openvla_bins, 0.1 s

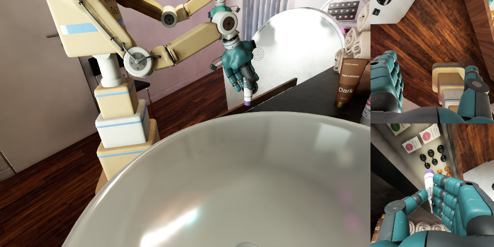R 264 -173 854, 48 68 56, -20 -53 82, 9, tips 0 -23 179, 43 12 183, 14 12 183, -14 12 183, -43 12 183. L 223 -531 1259, 10 86 51, 9 50 -86, 156, tips 0 97 180, 43 -93 183, 14 -93 183, -14 -93 183, -43 -93 183. Camera 1125, -11 -86 -50

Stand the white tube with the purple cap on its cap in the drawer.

128 134 132 128 128 128 0 128 128 128 128 128 128 128 128 128 128 128 128 128 128 128 128 135 132 128 128 128 255 128 128 128 128 128 128 128 128 128 128 128 128 128 128 128
